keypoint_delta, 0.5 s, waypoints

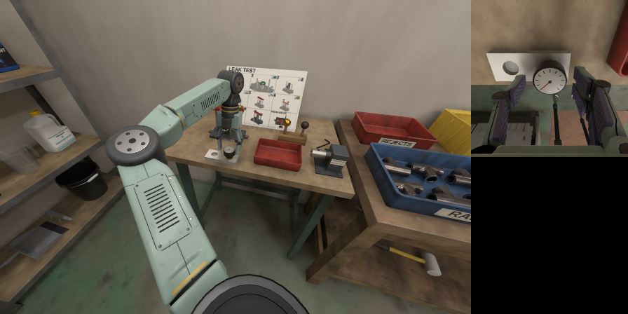R -26 417 537, -4 99 -14, 96 0 -28, 68. Base. Head 11 41. Camera 486, 0 66 75, 100 0 0

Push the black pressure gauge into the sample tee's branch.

R500515499501500502501500502 B500500500
